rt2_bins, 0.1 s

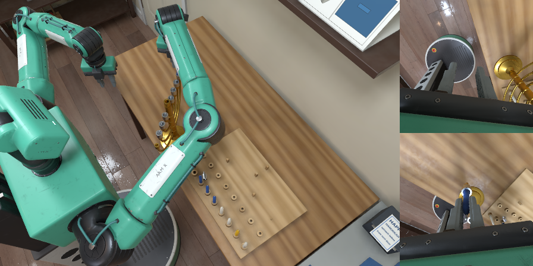R 570 178 321, 0 0 -100, 66 -75 0, 11. L 326 290 282, 0 0 -100, 83 -56 0, 34. Base. Camera 226 -487 1146, 26 40 -88, 81 -58 -3

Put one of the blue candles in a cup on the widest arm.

0 128 128 128 128 128 128 254 128 128 128 128 128 128 177 128 128 128
